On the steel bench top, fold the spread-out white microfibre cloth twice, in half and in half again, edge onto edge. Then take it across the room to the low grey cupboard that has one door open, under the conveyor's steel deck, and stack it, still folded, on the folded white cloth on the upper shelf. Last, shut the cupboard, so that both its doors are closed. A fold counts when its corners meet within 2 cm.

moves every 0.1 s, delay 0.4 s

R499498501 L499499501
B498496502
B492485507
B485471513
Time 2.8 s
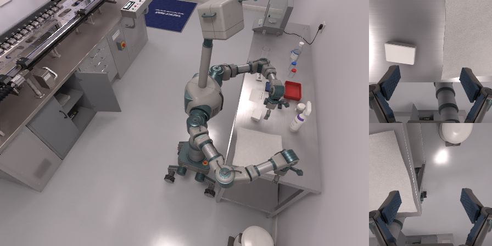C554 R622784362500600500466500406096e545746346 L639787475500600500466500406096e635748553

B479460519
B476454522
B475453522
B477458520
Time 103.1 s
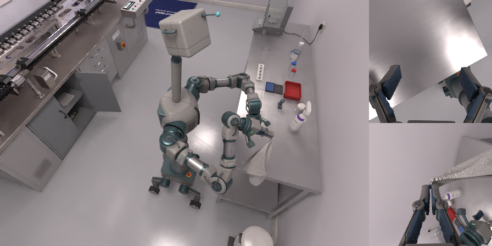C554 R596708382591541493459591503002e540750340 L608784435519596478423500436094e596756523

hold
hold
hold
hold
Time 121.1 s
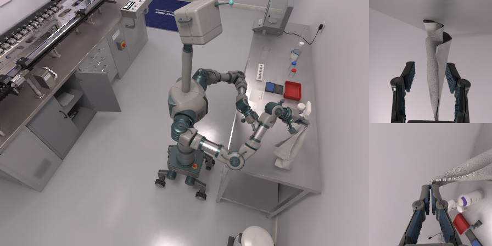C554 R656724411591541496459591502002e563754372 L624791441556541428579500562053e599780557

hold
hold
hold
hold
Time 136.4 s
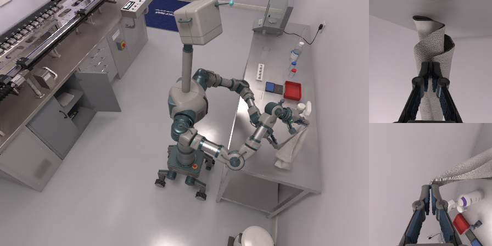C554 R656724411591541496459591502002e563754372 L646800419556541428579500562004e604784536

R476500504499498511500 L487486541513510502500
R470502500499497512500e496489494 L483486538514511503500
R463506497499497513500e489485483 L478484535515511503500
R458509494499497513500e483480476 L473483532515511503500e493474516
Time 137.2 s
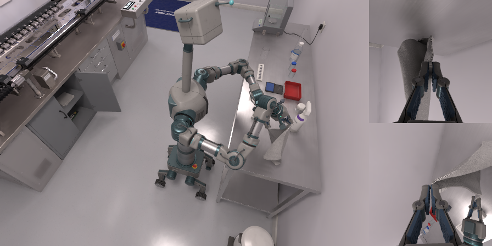C554 R634726414574567499433574496002e560746367 L635790453535569436592487537004e601757565

R456513497500498513500e472477481 L468480520514510503500
R455514497499498513500e472479483 L467479520514510503500
R455514498499497513500e473481486 L467478519514510503500
R455514499500497513500e477488488 L467477518514510503500
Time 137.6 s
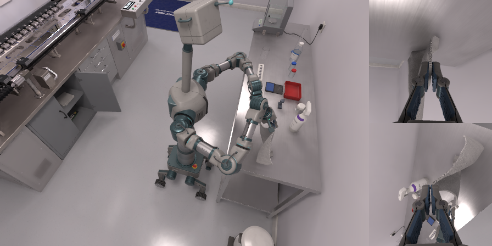C554 R615732411560580501421560492002e549736356 L623783466523582448597485519004e597747572

R456514501500498513500e480489491 L467476516515510503500
R457515503500497513500e485494493 L467473514515510503500
R458515504499497513500e487493495 L466470513515511503500
R458515504499497514500e487492496 L466469512515511503500
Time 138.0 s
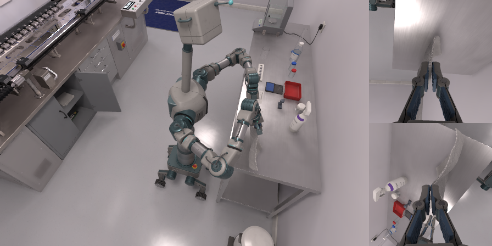C554 R598738410547588501413547489001e536727348 L611776474514591461599486503004e596740572

R462514504500498514500e492497497 L470470510515510503500
R482514500500499511500 L487479505512508503500
R504512495500500508500 L505489499508506503500
R509507496500501505500 L510496498504503502500
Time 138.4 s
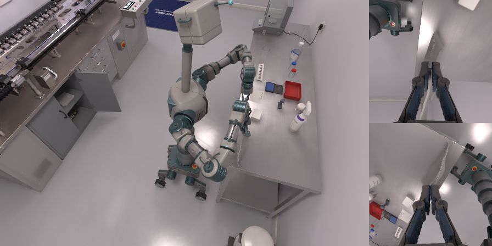C554 R578747411528596502405528484000e528723344 L595763482505598482598491483004e596730568

hold
hold
R497498502 L496498501
hold
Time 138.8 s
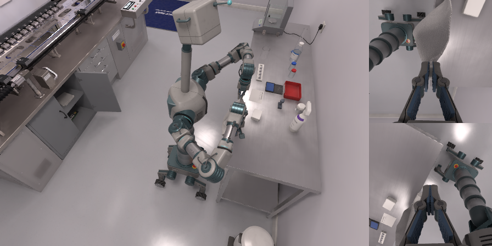C554 R569752411514599502403514482000e527724343 L588755484501600497596498472004e598723560

R500499500
hold
hold
hold
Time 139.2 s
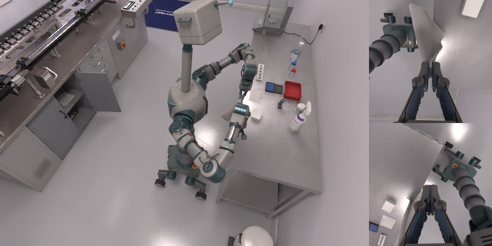C554 R571754411511599502402511483000e528724344 L591755484500600499595500470004e598723559

hold
hold
hold
hold
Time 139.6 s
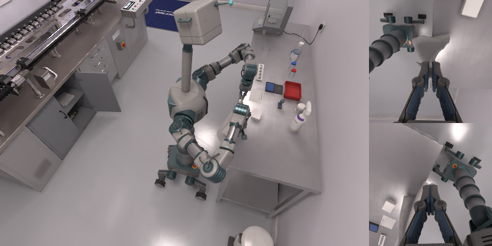C554 R571754411511599502402511483000e528724344 L591755484500600499595500470004e598723559

hold
hold
hold
hold
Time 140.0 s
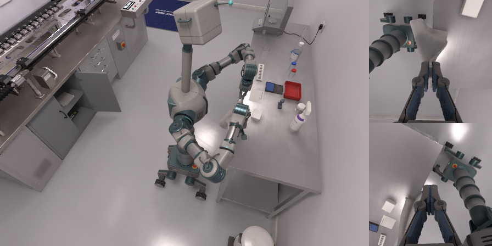C554 R571754411511599502402511483000e528724344 L591755484500600499595500470004e598723559

hold
hold
hold
hold
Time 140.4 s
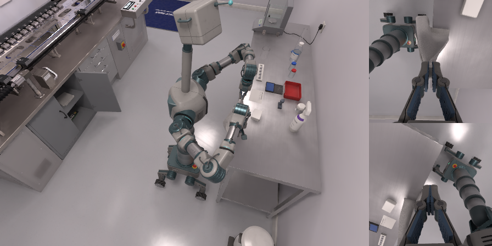C554 R571754411511599502402511483000e528724344 L591755484500600499595500470004e598723559

hold
hold
hold
hold
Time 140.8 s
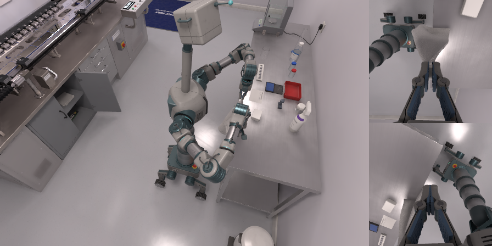C554 R571754411511599502402511483000e528724344 L591755484500600499595500470004e598723559

hold
hold
hold
hold
